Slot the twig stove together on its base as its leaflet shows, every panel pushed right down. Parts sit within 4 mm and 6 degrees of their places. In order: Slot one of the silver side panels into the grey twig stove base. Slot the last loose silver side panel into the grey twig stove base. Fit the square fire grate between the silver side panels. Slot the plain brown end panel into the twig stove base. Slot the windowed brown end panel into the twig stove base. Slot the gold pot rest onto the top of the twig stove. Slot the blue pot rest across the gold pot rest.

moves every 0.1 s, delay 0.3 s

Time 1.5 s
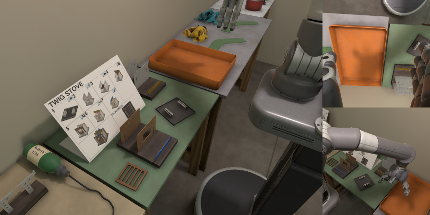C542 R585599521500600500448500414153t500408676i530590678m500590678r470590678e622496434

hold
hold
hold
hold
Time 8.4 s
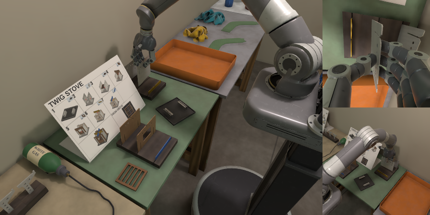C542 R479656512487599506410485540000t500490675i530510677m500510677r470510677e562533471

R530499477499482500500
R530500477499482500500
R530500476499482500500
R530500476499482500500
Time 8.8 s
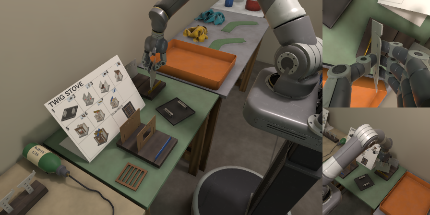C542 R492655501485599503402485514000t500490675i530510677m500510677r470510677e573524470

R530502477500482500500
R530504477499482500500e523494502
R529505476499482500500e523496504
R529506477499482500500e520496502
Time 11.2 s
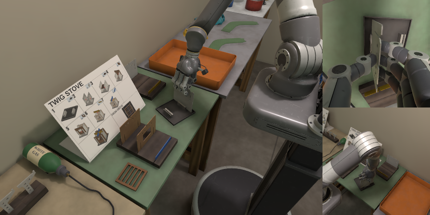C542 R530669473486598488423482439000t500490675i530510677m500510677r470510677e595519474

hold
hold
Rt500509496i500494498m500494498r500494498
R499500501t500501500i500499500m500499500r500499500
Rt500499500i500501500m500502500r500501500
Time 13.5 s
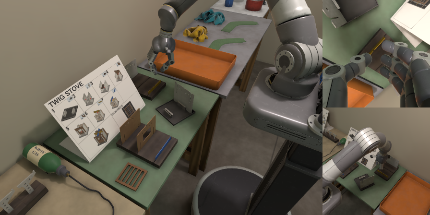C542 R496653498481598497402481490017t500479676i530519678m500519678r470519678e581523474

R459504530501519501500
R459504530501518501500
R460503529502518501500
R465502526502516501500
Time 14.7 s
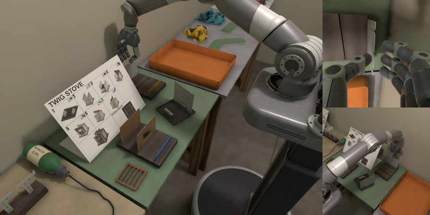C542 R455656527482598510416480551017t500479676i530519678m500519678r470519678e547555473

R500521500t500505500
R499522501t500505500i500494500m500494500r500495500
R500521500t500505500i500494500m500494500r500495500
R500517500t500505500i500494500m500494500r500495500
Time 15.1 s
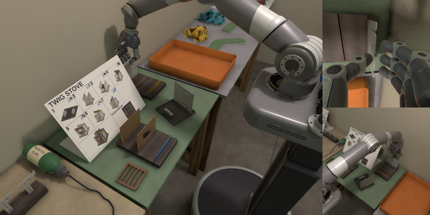C542 R455660527482598511416479551011t500482676i530516678m500516678r470516678e546556473

R501509500t500505500r500495500
Rt500504499i500497499m500497499r500499500
Rt500512494i500493496m500493496r500495497
Rt500519489i500488494m500489494r500491495
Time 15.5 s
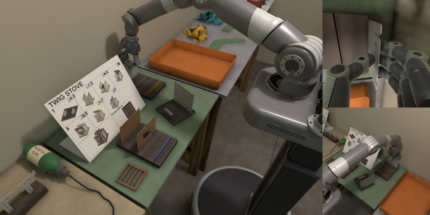C542 R455669528482598511416479551000t500487676i530510679m500510679r470511678e545561474

Rt500522488i500487494m500487494r500489495
R500498501
R500495500t500520490
R499488500
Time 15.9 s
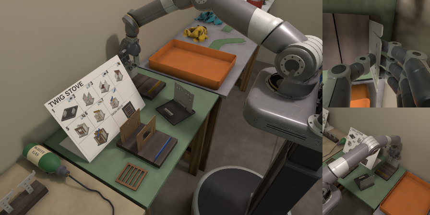C542 R455670528482598511416479551000t500489675i530509678m500509678r470509677e545561474

R500482500e505491501
R503477498500499500500
R506475497500497500500
R515476491500494500500
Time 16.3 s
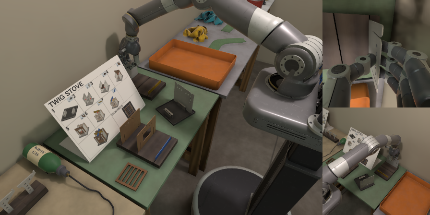C542 R455667528482598511416479551000t500489675i530509678m500509678r470509677e545560474

R526482485499490499500
R535489479499486499500
R539495475499483498500
R539498471499482498500
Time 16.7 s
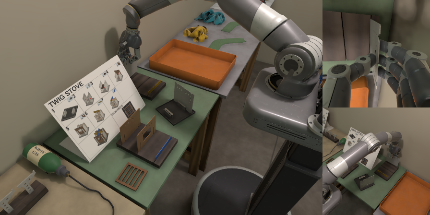C542 R459657526482598510414479546000t500490675i530508678m500509678r470509678e550550474

R537499469499482498500
R535499467499481498500
R532500466499481498500
R530501465499482498500e522484499
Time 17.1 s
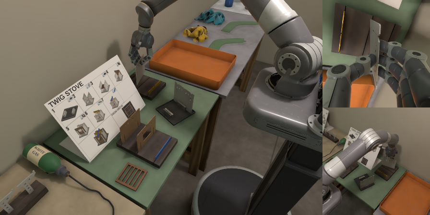C542 R475654515481598506405480524000t500490675i530508678m500509678r470509678e564535474

R528501464499482498500
R526502462499482498500
R524505460499482498500
R522506457500482498500
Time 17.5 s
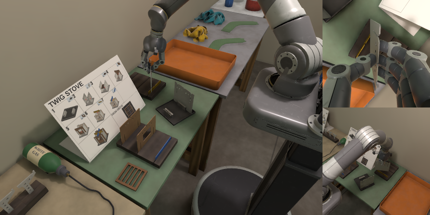C542 R490655500483598500402483496000t500490675i530508678m500509678r470509678e574525472

R520507457500482498500
R517507455500482498500
R515506455500483499500
R512505460500485499500
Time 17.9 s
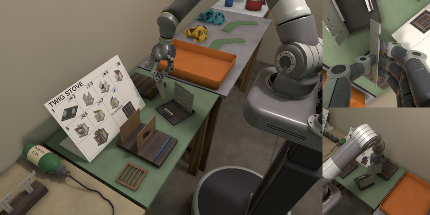C542 R501656482485599496406485469000t500490675i530508678m500509678r470509678e580519469

R509503467500488499500
R505502479499492499500
R502501490499496499500
R500500497
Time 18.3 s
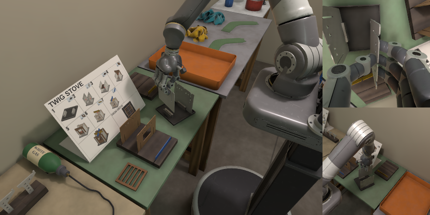C542 R508659462488599494417487445000t500490675i530508678m500509678r470509678e580515464

hold
hold
hold
R501503500499501502500
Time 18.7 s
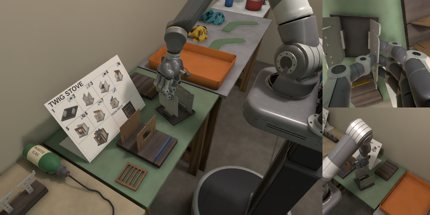C542 R509660456490599492422487439000t500490675i530508678m500509678r470509678e579515463

R502507499499502503500t500519491i500487494m500486494r500488495
R502510499
R501511499
R500512500
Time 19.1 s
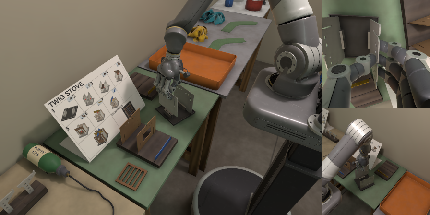C542 R509661456489599492422486440000t500490675i530508678m500509678r470509678e579515463

R500512500
R500511500500500501500
R501508500
R501504500
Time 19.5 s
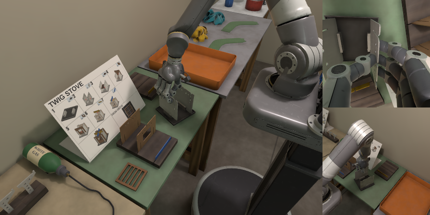C542 R510666456487599491421485441000t500489675i530508678m500509678r470509678e576517465

hold
hold
R500502500t500510496i500493497m500493497r500494497
R500500500t500501500i500499500m500499500r500499500
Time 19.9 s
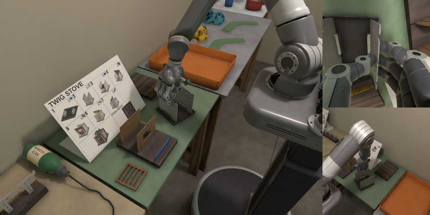C542 R510669456486599491421484441000t500489675i530508678m500509678r470509678e574519466

Rt500498500i500501500m500501500r500501500
R501500500t500497500i500503500m500503500r500503500
R501496500t500497500i500504500m500504500r500504500
R500490500t500492500i500510500m500510500r500508500
R500478500i500508500m500508500
R499469498500501500500t500497500i500503500m500503500r500502500
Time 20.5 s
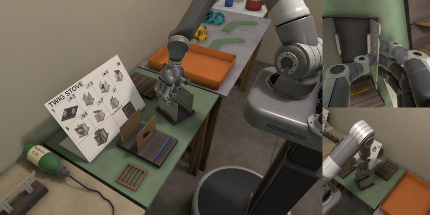C542 R510668456486599491421484441001t500487675i530511678m500511679r470512678e575519465

R496469491500503499500t500491500i500508499m500508499r500508500e514485487
R491476481500506499500t500484500i500516499m500515499r500516500e503487482
R485487469501512498500t500476500i500518500m500518500r500519500e487489475
R481495458501515498500t500474501i500522501m500521501r500521501e475493470
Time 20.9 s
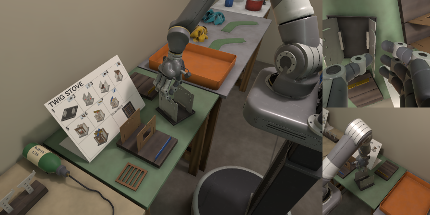C542 R509658455486599492420484442015t500481676i530518678m500518679r470518678e580514463

R478499453501517498500t500481500i500518500m500519500r500518500
R478500452501518498500i500513500m500513500r500513500
R478500452500517498500
R478500451500517498500
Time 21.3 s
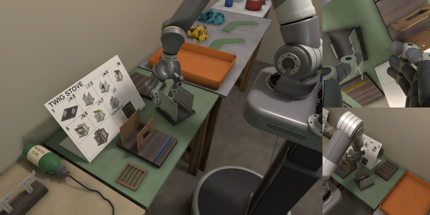C542 R502653440488599495410487458059t500457676i530539678m500539679r470539679e576509452

R477500451500518498500
R477500450500518498500
R478503451500518498500
R478507452500518498500
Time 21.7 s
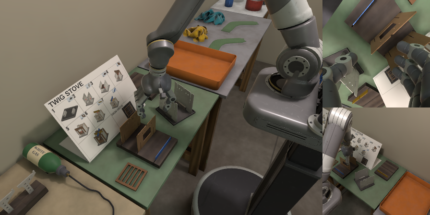C542 R493653418491600499402491484075t500450676i530548678m500548678r470548678e563509437

R478513453500517498500e471519475
R479519454499516498500
R480525458499516499500
R481529460499515499500
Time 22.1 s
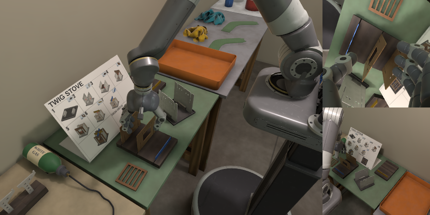C542 R482655396495600501401494512076t500449676i530548678m500548678r470548678e551514423

R484534464499513499500
R486537470499511500500
R491536481499507501500
R496532492500503501500
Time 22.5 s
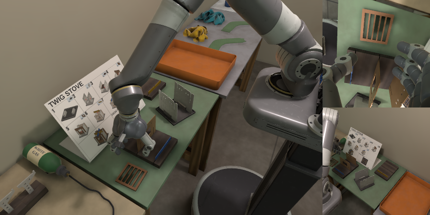C542 R474667377499600501407498536076t500449676i530548678m500548678r470548678e537526412

R499524498
R500517500
R500509501
R500504501
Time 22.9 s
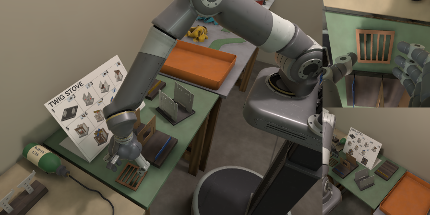C542 R471683370500600501411499545076t500449676i530548678m500548678r470548678e528539403

hold
hold
hold
R500505500
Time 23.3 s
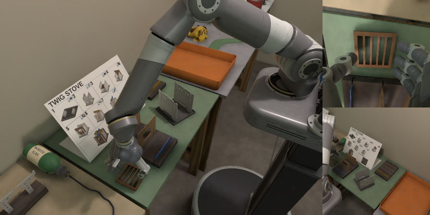C542 R471686370499600501410499545076t500449676i530548678m500548678r470548678e526542402

R500511500t500504500i500496500m500496500r500496500
R500513500t500505500i500495500m500495500r500495500
R500511500t500505500i500495500m500495500r500495500
R500505500t500505500i500495500m500495500r500495500
Rt500505500i500495500m500495500r500495500
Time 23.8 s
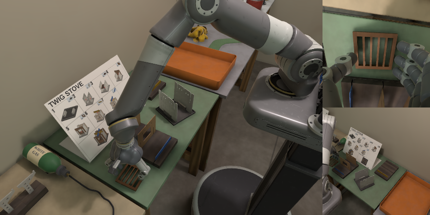C542 R471689370499600501411498545075t500450676i530548678m500548678r470548678e526544402

Rt500505500i500495500m500495500r500495500
R500501500t500504499i500498499m500498499r500498499
Rt500513498i500494499m500493499r500493499
R501501500t500523495i500489498m500489498r500489498
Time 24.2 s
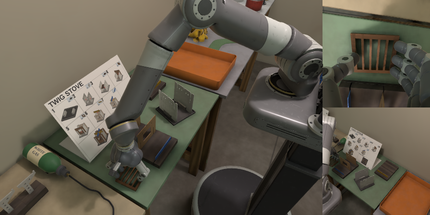C542 R470691370499600501410499545065t500454676i530542678m500542678r470542678e525546401

Rt500526494i500487498m500487498r500487498
R501497500
R500492500
R500478500
R500464500
R500453501e516472511
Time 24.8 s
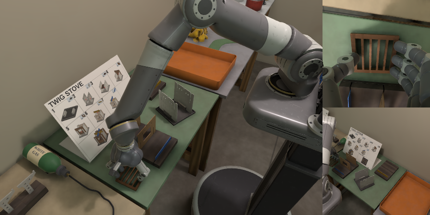C542 R471691370499600501410499545065t500454676i530542678m500542678r470542678e525545401

R501448502
R504447508499501500500
R508449515499502500500
R513455525500504499500
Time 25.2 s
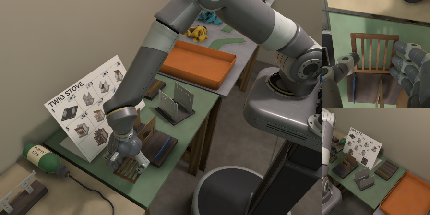C542 R471674370498600501410498545065t500454676i530542678m500542678r470542678e530536404

R517463534500505499500
R520475541500505499500
R523485545500506499500
R525493547500507499500
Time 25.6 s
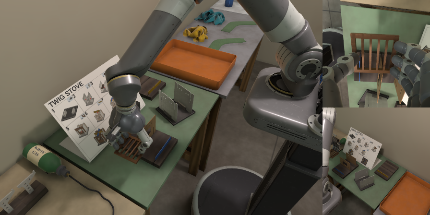C542 R475653379498600501412498548065t500454676i530542678m500542678r470542678e542521410

R525497548500507499500
R525499549500507499500
R525500549500506499500
R525500548501506499500
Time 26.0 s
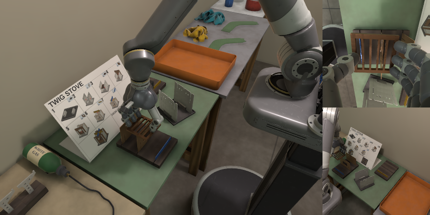C542 R485647399498600500417498556065t500454676i530542678m500542678r470542678e554511418

R525500548501507500500
R525500548500507500500e518494518
R525502548500506499500
R524505548500506499500
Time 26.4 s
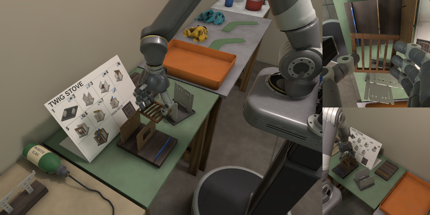C542 R496647420498600501423498564065t500454676i530542678m500542678r470542678e563506425

R524509547500507499500
R524511547501507500500
R524512545501506500500
R522511539500505500500
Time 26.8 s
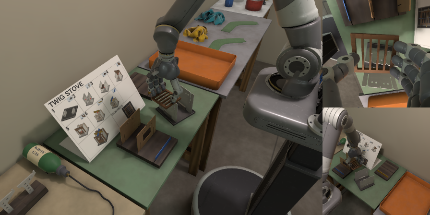C542 R507649442499600500430499572065t500454676i530542678m500542678r470542678e570504433

R517508532500504500500
R510505520501503500500
R504502509
hold
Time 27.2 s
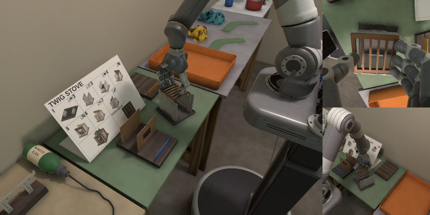C542 R517655461499600500437499578065t500454676i530542678m500542678r470542678e573505441

R500499501
hold
hold
R500505499500500499500
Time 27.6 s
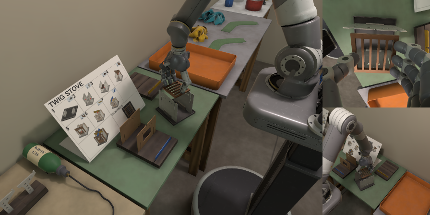C542 R519656465499600501438498579065t500454676i530542678m500542678r470542678e573506443

R500510499501501498500
R500513500
R500515499
R501521499
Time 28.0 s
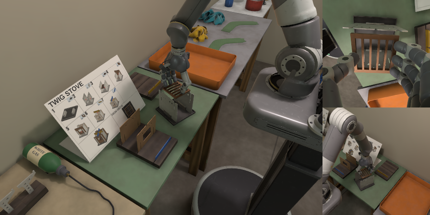C542 R519657465500600501439499579065t500454676i530542678m500542678r470542678e572507443

R500527500
R500531500
R500532500
R500530500
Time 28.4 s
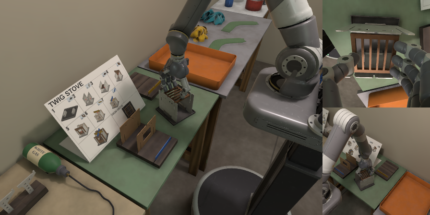C542 R519666464501600502439499579065t500454676i530542678m500542678r470542678e567510445

R500527500
R500520500
R500513499
R501506499
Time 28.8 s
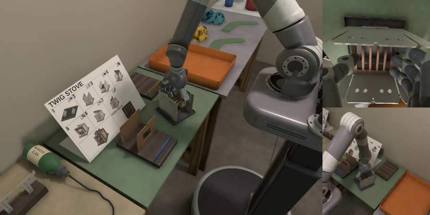C542 R519680465501600502439499579065t500454676i530542678m500542678r470542678e557519450

hold
hold
hold
Rt500523495i500489498m500488498r500488498
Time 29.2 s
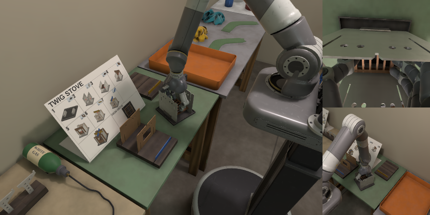C542 R519685464500600502439499579065t500454676i530542678m500542678r470542678e552524451

R500499500t500512498i500495499m500495499r500495499
Rt500499500i500503500m500503500r500503500
Rt500495500i500506500m500506500r500506500
R500496500t500494500i500507500m500507500r500507500
R500491500t500504500i500495500m500495500r500495500
R500478500t500512500i500488500m500488500r500488500
R500464500t500512500e527477496
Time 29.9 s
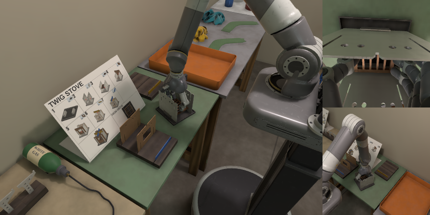C542 R519685464501600502439499579070t500453676i530546678m500546678r470546678e552524451

R500453500t500512500i500488500m500487500r500488500e535472493
R500448501t500512500i500488500m500487500r500487500e536471487
R497450498499499500500t500512500i500488500m500487500r500487500e532474483
R493456494499498500500t500511500i500494500m500494500r500494500e524480482
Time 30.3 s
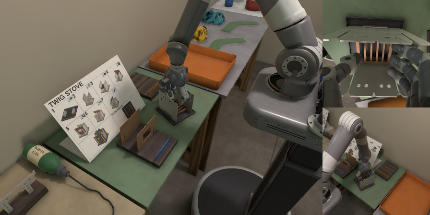C542 R519673464500600503439498579053t500461676i530537678m500536679r470536678e559517449

R483469486500496500500t500505500i500494500m500495500r500495500e511488484
R473482477501495500500t500501500i500499500r500498500e497496487
R464493469501493501500t500504499i500496499m500495499r500495499
R459498465502492502500t500502500i500498500m500499500r500499500
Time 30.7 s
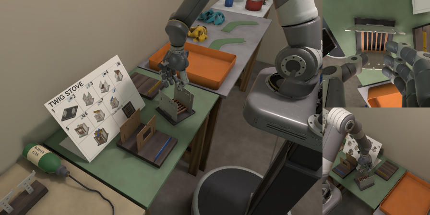C542 R517652463499600503437497578028t500473676i530525678m500524679r470524678e574505441

R459501464502492502500t500504499i500497499m500498499r500497499
R459502464502491503500t500501500i500499500m500501500r500501500
R459505464501491503500
R459508465501491503500r500501500
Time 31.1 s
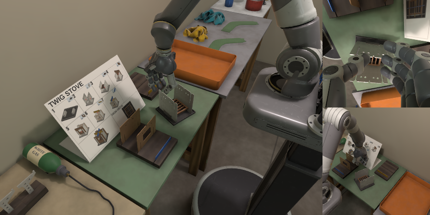C542 R501649449497600505429494570022t500476676i530522678m500521678r470521678e569505436

R459511466501492503500
R461512466501492503500
R467511471501493503500
R475508478501495503500
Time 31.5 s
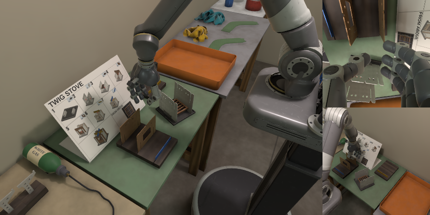C542 R482652433493600506420490560022t500477676i530521678m500521678r470522678e557511431

R485504488501497503500
R494501495500498502500
R498500498
hold
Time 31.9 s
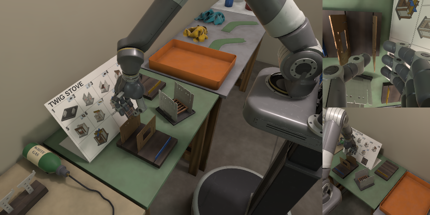C542 R469656421489599507416487552022t500477676i530521678m500521678r470522678e547518425

hold
hold
R501507500t500503500i500496500m500496500r500496500
R501515500t500504500m500495500r500495500
R501521500t500504500i500495500m500495500e490511503
